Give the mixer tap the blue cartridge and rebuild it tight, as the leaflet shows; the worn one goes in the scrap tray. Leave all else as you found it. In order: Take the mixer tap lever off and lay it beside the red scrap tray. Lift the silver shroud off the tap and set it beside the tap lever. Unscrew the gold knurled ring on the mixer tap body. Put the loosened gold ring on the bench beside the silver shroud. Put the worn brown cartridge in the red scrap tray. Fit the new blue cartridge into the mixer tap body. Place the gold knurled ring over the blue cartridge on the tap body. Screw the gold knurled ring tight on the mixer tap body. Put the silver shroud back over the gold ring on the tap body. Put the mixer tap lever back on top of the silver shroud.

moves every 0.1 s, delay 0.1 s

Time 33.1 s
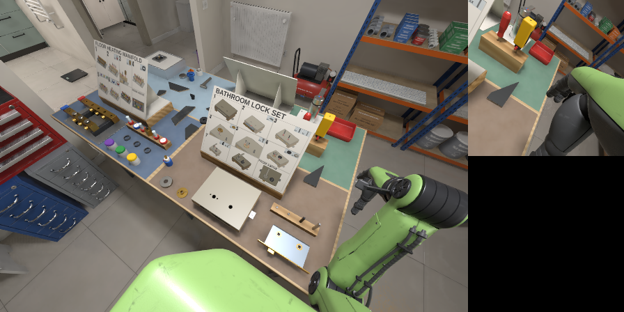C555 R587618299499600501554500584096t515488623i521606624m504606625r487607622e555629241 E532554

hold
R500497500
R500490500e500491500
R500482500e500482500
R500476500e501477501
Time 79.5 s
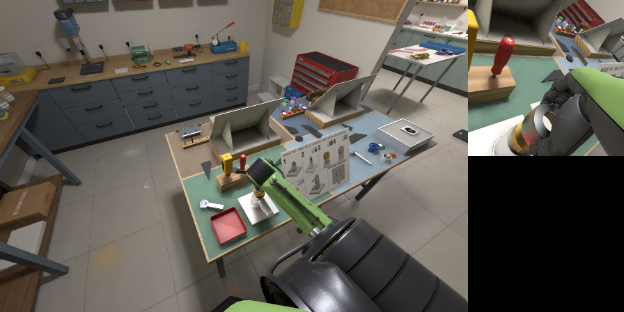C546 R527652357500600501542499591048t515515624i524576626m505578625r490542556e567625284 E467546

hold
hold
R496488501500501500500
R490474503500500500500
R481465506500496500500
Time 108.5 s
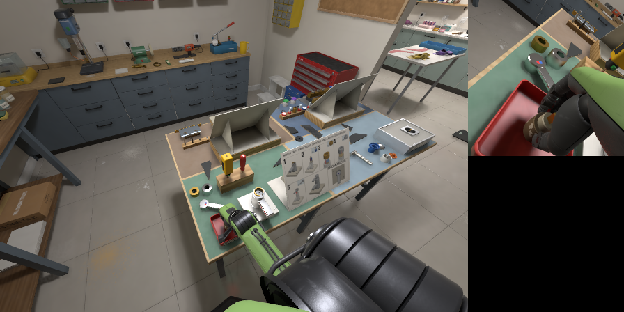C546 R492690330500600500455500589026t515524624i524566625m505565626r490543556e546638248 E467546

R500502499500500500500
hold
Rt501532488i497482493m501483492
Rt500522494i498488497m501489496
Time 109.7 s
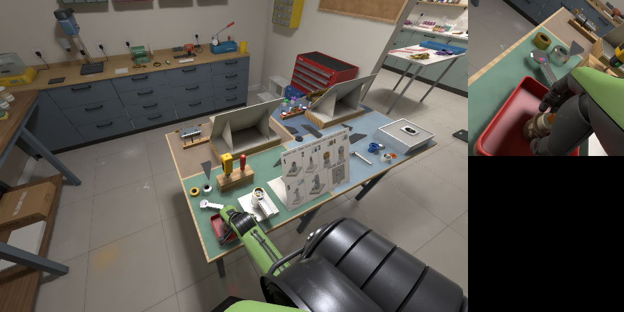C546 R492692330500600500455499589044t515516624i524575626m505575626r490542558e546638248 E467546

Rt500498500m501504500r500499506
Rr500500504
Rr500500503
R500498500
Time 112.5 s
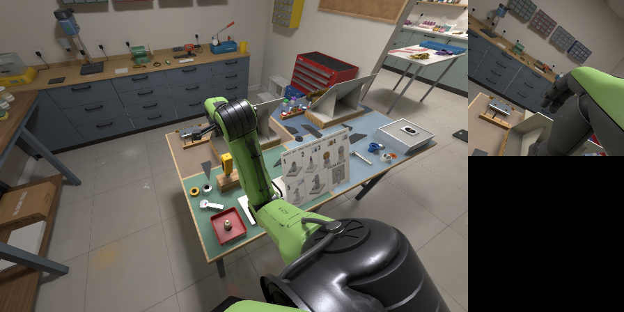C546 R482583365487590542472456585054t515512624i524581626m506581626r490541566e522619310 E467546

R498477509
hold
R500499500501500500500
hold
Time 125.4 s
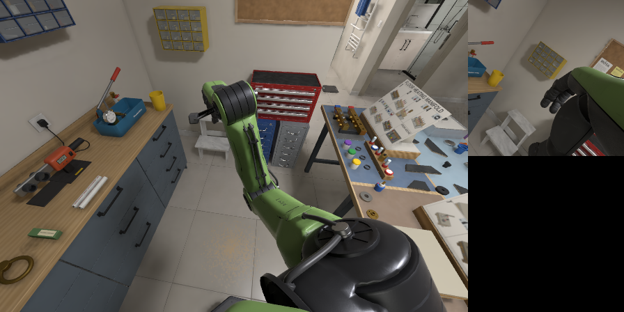C546 R482575369485588546474452584054t515512624i524581626m506581626r490541566e518612316 E467546

B546499482
B543499484
B539499486
B536499487
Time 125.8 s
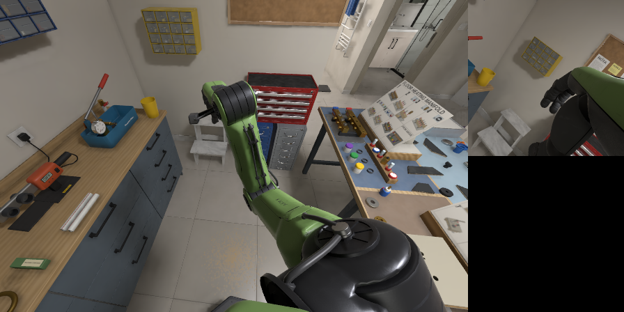C546 R482575369485588546474452584054t515512624i524581626m506581626r490541566e518612316 E467546

R500499499 B533499489
B531499490
B527499491
B524499492
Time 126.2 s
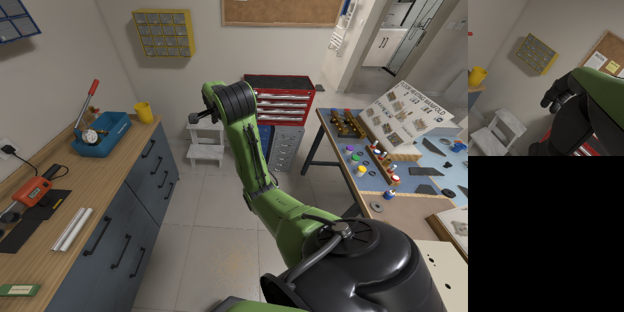C546 R481575369485588546474452584054t515512624i524581626m506581626r490541566e518612316 E467546

B520499494
B517500495
B513500496
B509500496
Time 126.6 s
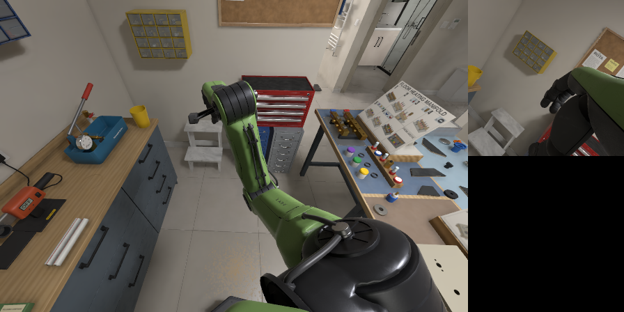C546 R481575369485588546474452584054t515512624i524581626m506581626r490541566e518612316 E467546

B505500497
B503500497
B504500495
B509500492
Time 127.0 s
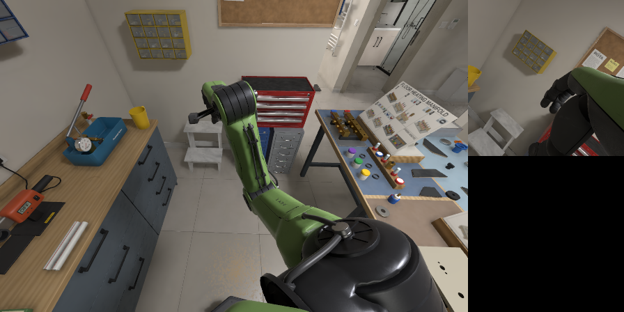C546 R481575369485588546474452584054t515512624i524581626m506581626r490541566e518612316 E467546

B515499488
B522499485
B528499482
B535499480
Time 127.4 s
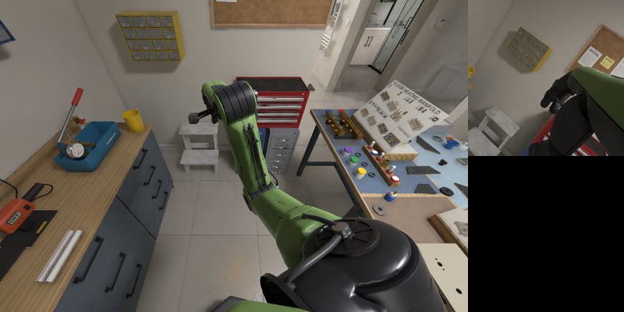C546 R481574369485588546474452583054t515512624i524581626m506581626r490541566e518612316 E467546

R500501501 B540499475
B546499470
B551498465
B556498461
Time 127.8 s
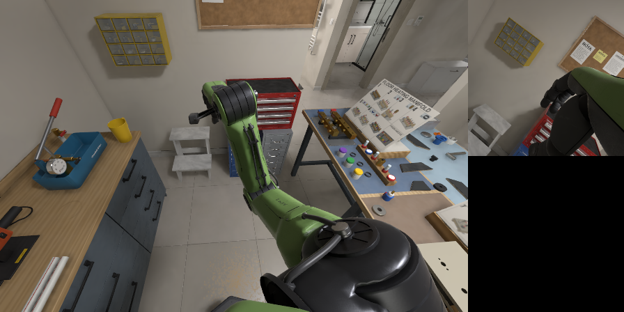C546 R482574369485588546474452584054t515512624i524581626m506581626r490541566e518613316 E467546

B560498459
B564498456
B567497452
B570497450
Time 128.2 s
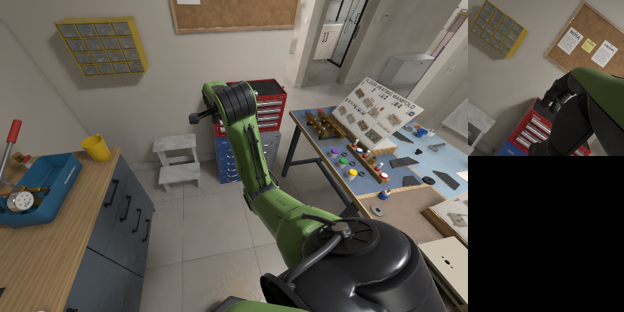C546 R482575369485588546474452584054t515512624i524581626m506581626r490541566e518613316 E467546

R501500501 B572497449
B574496448
B575496446
B576496446
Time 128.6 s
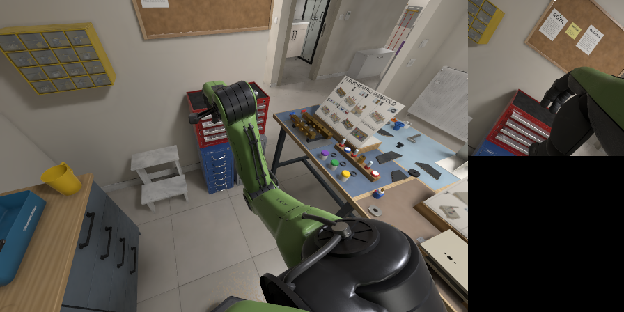C546 R482575369485588546474452584054t515512624i524581626m506581626r490541566e519612316 E467546

B576496447
B575496447
B574496448
B572496449
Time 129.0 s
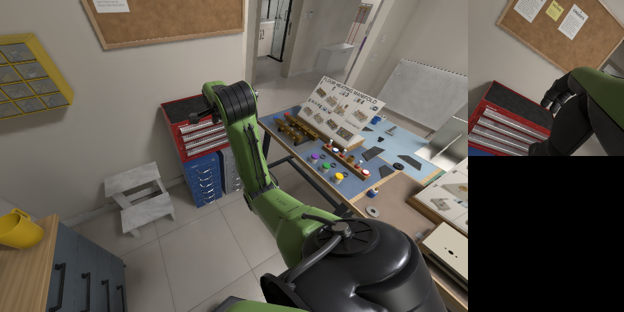C546 R482575369485588546474452584054t515512624i524581626m506581626r490541566e519612316 E467546

B569497452
B567497454
B564497456
B559497458
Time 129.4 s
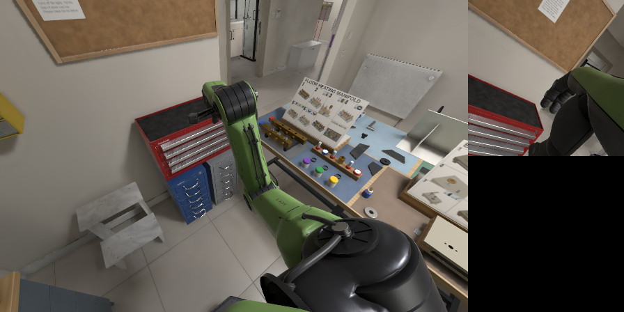C546 R482575369485588546474452584054t515512624i524581626m506581626r490541566e518612316 E467546

B555498463
B550498467
B545498470
B539499473
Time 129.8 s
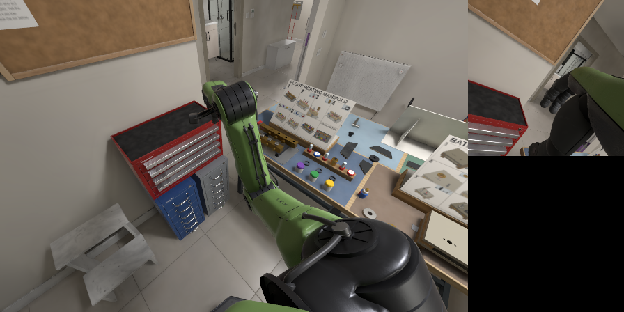C546 R482575369485588546474452584054t515512624i524581626m506581626r490541566e518612315 E467546

B534499479
B528499483
R500499498 B521499487
B514500493
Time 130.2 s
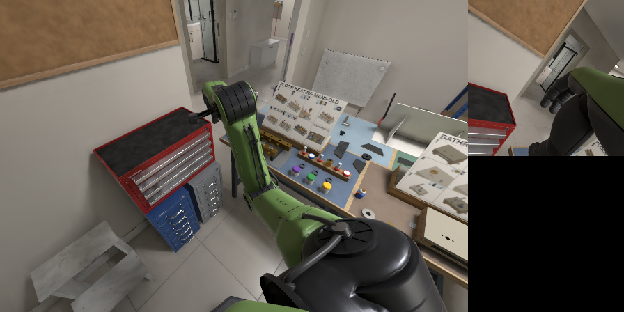C546 R482575369485588546474452584054t515512624i524581626m506581626r490541566e518612315 E467546

B508500496
hold
hold
hold
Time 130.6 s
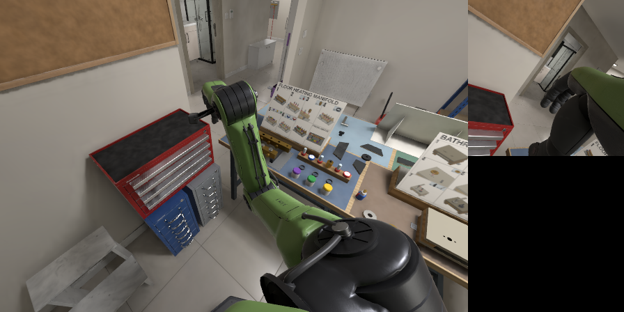C546 R482575369485588546474452584054t515512624i524581626m506581626r490541566e518612316 E467546

hold
hold
hold
hold
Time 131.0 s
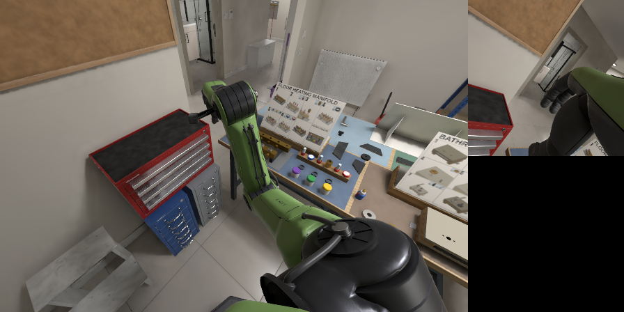C546 R481575369485588546474452584054t515512624i524581626m506581626r490541566e518612316 E467546

hold
B502500499
B510500495
B522500489
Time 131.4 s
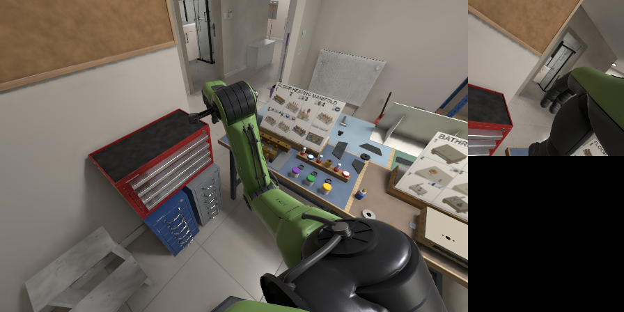C546 R481574369485588546474452584054t515512624i524581626m506581626r490541566e518612316 E467546

B535500484
B545499480
B554499474
B561499470
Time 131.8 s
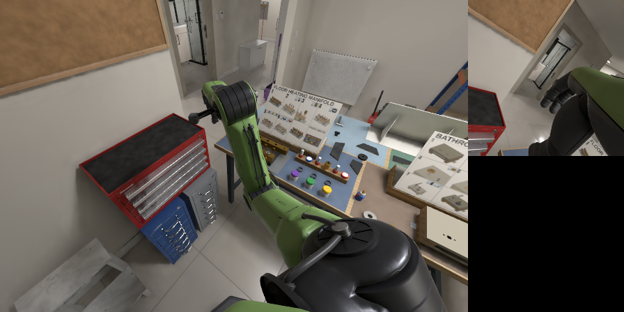C546 R481574369485588546474452583054t515512624i524581626m506581626r490541566e518612316 E467546

R501500501 B565499468
B567498464
B565498464
B562498466
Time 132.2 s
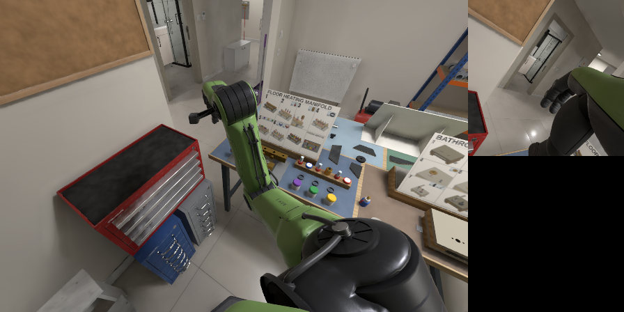C546 R482574369485588546474452584054t515512624i524581626m506581626r490541566e518612316 E467546

B556499471
B549499474
B539499479
B527500484
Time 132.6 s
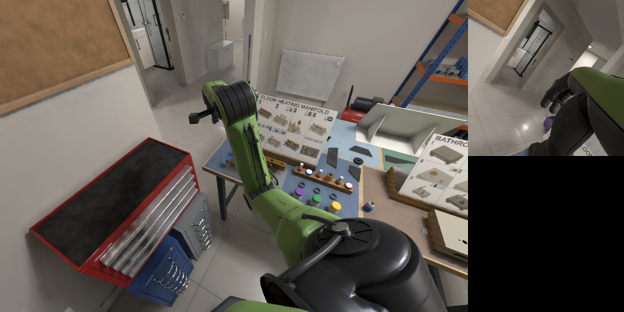C546 R482575369485588546474452584054t515512624i524581626m506581626r490541566e519612315 E467546

R501499497 B515500493
R501498496 B506500494
B505500485
B509500470
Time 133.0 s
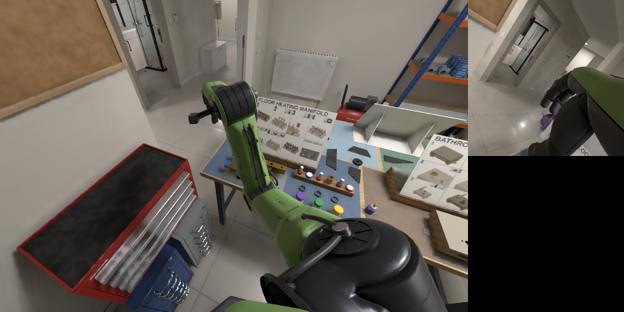C546 R481575369485588546474452584054t515512624i524581626m506581626r490541566e518612315 E467546

R501500501 B515499456
R501502504 B520499445
B525499436
B527498430
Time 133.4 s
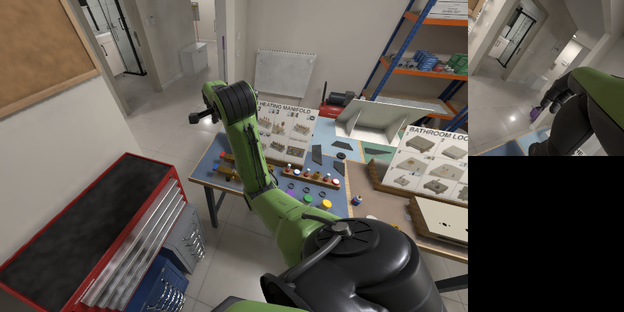C546 R482574369485588546474452584054t515512624i524581626m506581626r490541566e518612316 E467546

R500500499500500500500 B528498425
B528498425
R501500500 B528498428
B526498432
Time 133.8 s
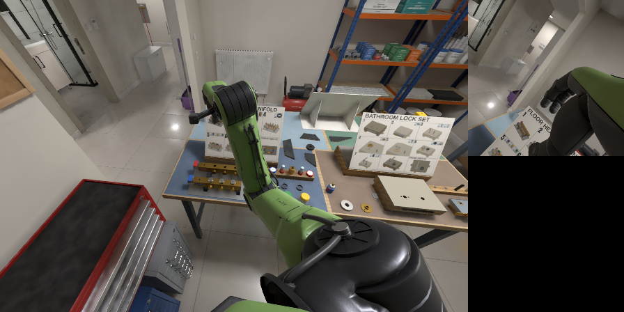C546 R482575369485588546474452584054t515512624i524581626m506581626r490541566e518612316 E467546

B523499440
B518499451
B514499463
R500499498 B508499477
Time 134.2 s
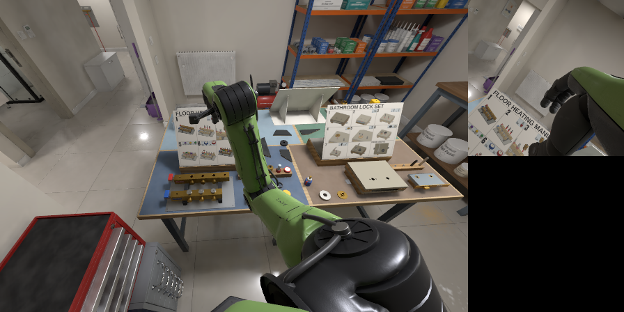C546 R482575369485588546474452584054t515512624i524581626m506581626r490541566e519612315 E467546

hold
R498499499
hold
hold
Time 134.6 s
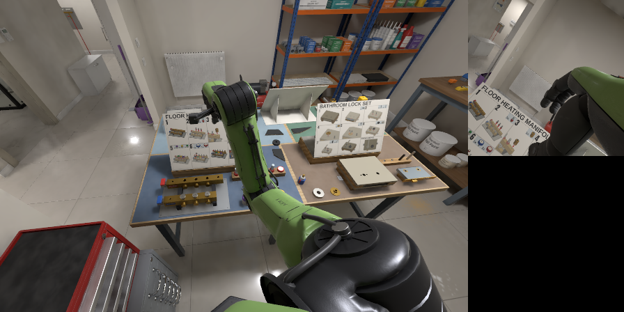C546 R482575369485588546474452584054t515512624i524581626m506581626r490541566e518612316 E467546

hold
R500500501500500500500 B500500500
R500502500
R500508499e500508500
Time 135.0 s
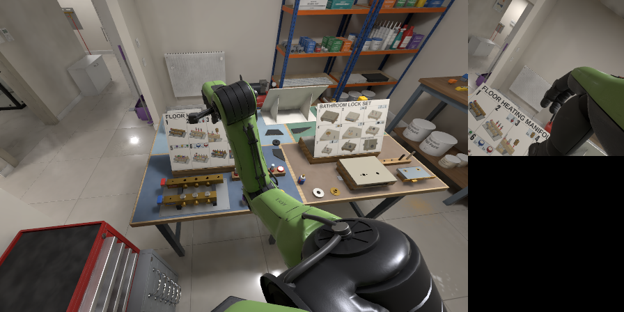C546 R481575369485588546474452584054t515512624i524581626m506581626r490541566e518612316 E467546

R500516499e499516501
R500522500e499522501
R499526501e501525498
R499528501e503526496
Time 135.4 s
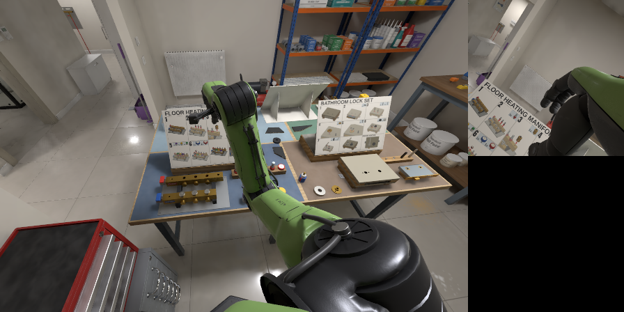C546 R481575369485588546474452584054t515512624i524581626m506581626r490541566e518612316 E467546

R500525499e502524498
R500522499e501523500
R500521500e500521501
R500521500e500521500
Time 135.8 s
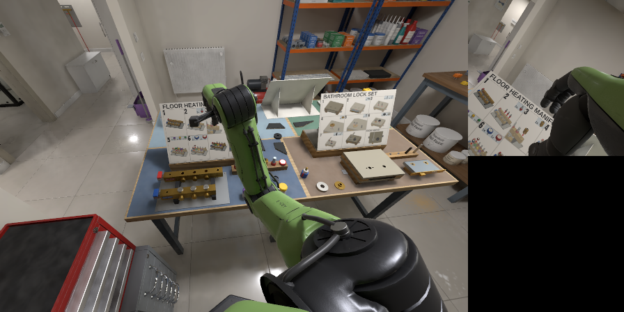C546 R481576369485588546473452584054t515512624i524581626m506581626r490541566e519614315 E467546

R500521500e500521500
R500520500e499520501
R500520500e499520501
R499518500e498519502
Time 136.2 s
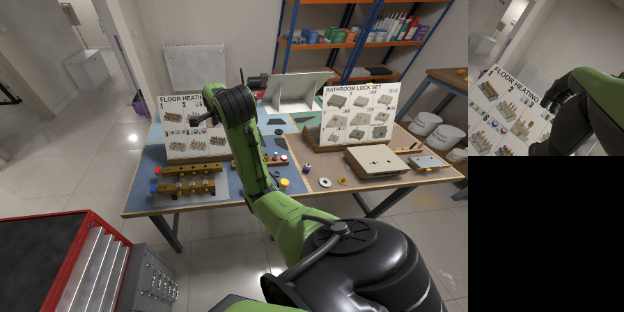C546 R481576369485588546474452584054t515512624i524581626m506581626r490541566e519614315 E467546

R499512500e496514504
hold
hold
R500500499
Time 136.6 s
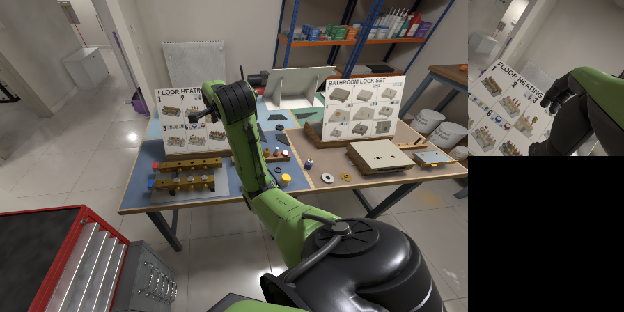C546 R481574369485588546474452584054t515512624i524581626m506581626r490541566e518612316 E467546

hold
hold
R508506509498504501500
R517511519497509502500
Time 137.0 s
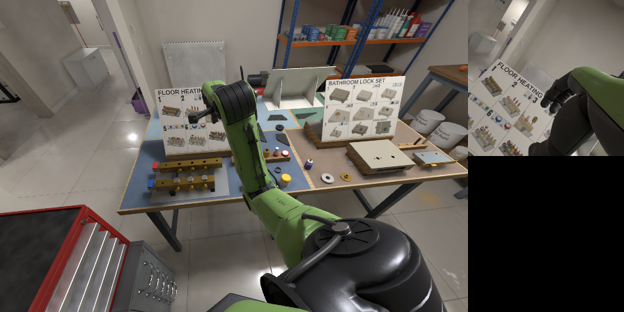C546 R481574369485588546474452584054t515512624i524581626m506581626r490541566e518612316 E467546

R527516527496513503500
R533519531495516503500
R536520533495517503500
R538519532495518504500
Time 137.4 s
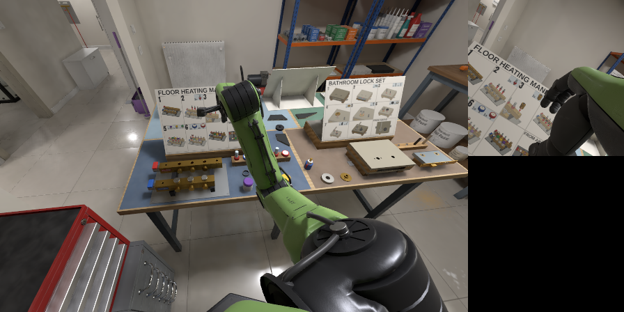C546 R491581379490590543490456590054t515512624i524581626m506581626r490541566e529612318 E467546

R539519530495518504500
R540520528496518504500
R541519526496518504500
R542517525496518504500
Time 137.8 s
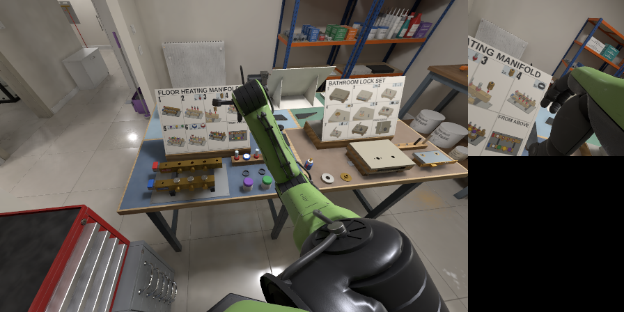C546 R508589391495592538516463592054t515512624i524581626m506581626r490541566e543609319 E467546

R542518523496518504500
R542519521497518504500
R542519519497518504500
R542518517497518504500
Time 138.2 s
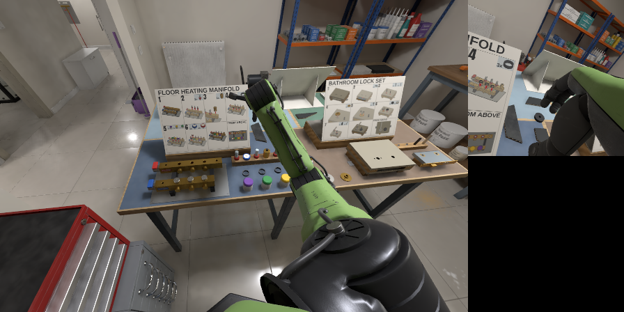C546 R525597401498594533542471586054t515512624i524581626m506581626r490541566e553605319 E467546

R542518515497518504500
R541519513497518504500
R541520510497519504500
R540521506497519504500
